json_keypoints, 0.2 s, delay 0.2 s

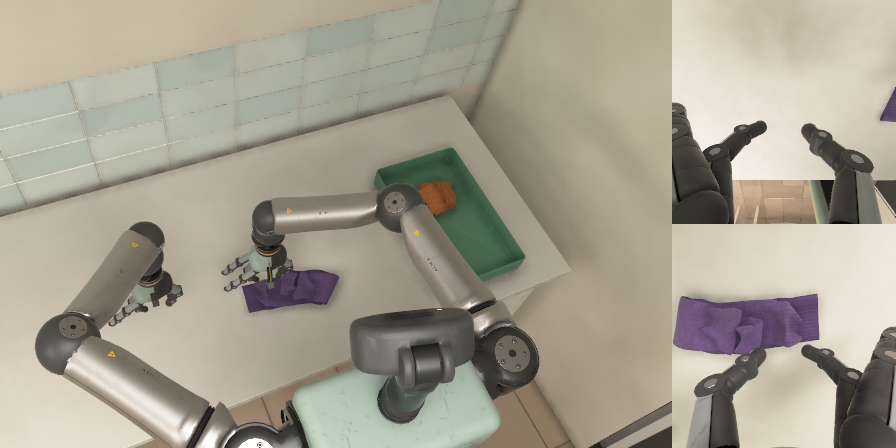R 567 25 885, -1 -1 -100, 18 98 -1, 40, tips 0 -30 145, 23 103 129, 0 28 147, -23 103 129. L 564 304 923, 1 1 -100, -6 -100 -1, 40, tips 0 30 145, 23 -102 129, 0 -28 146, -23 -103 129. Base. Camera -151 322 2364, 46 -30 -84, -39 -92 11
{"right": {"points": [568.1, 26.8, 1005.2, 561.8, -4.5, 885.7, 572.6, 54.9, 884.8], "thumb": [0.0, -30.0, 144.8], "index": [23.0, 102.6, 129.2], "middle": [0.0, 28.1, 146.6], "ring": [-23.0, 102.9, 128.7]}, "left": {"points": [562.8, 302.8, 1042.9, 562.5, 273.8, 922.7, 565.8, 333.4, 923.2], "thumb": [0.0, 29.6, 144.8], "index": [23.0, -102.4, 129.2], "middle": [0.0, -27.8, 146.5], "ring": [-23.0, -102.9, 128.7]}, "base": [0.0, 0.0, 0.000]}

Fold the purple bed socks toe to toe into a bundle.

{"right": {"points": [570.4, 43.3, 985.3, 567.2, 11.8, 865.8, 573.2, 71.7, 864.9], "thumb": [0.0, -30.3, 145.1], "index": [23.0, 101.8, 129.7], "middle": [0.0, 27.8, 146.6], "ring": [-23.0, 103.1, 129.0]}, "left": {"points": [562.8, 302.6, 1042.9, 562.6, 273.6, 922.7, 565.9, 333.3, 923.2], "thumb": [0.0, 30.3, 144.9], "index": [23.0, -102.1, 129.7], "middle": [0.0, -27.7, 146.5], "ring": [-23.0, -102.2, 129.0]}, "base": [0.1, 0.2, 0.000]}
